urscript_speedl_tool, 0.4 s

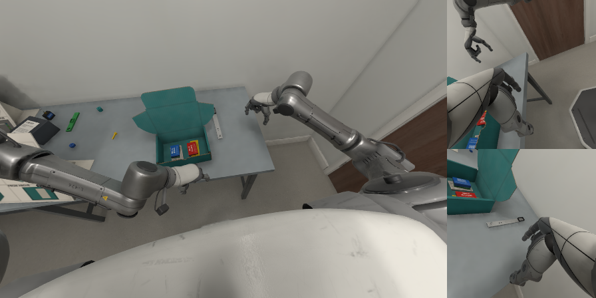R 148 515 492, 0 100 0, -74 0 68, 55, tips 11 2 134, 16 100 135, 7 47 80, -11 44 71. L -106 570 190, 1 100 1, -83 1 -56, 55, tips 11 -2 134, 16 -100 136, 7 -47 80, -11 -44 71. Base. Head -13 58. Camera 650, 0 85 53, 100 0 0

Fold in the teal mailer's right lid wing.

speedl(in_tool([0.000, 0.000, 0.000, 0.00, 0.00, 0.00]), a=5) # right
rq_move(45) # right
set_thumb([-0.005, -0.027, -0.001]) # right
set_index([0.020, 0.026, 0.000]) # right
set_middle([-0.004, 0.099, 0.129]) # right
set_ring([-0.006, 0.068, 0.131]) # right
speedl(in_tool([0.000, 0.000, 0.000, 0.00, 0.00, 0.00]), a=5) # left
rq_move(119) # left
set_thumb([0.000, 0.000, 0.000]) # left
set_index([0.000, 0.000, 0.000]) # left
set_middle([0.000, 0.000, 0.000]) # left
set_ring([0.000, 0.000, 0.000]) # left
set_base([0.000, 0.000, 0.000])
set_head([0.00, 0.00])
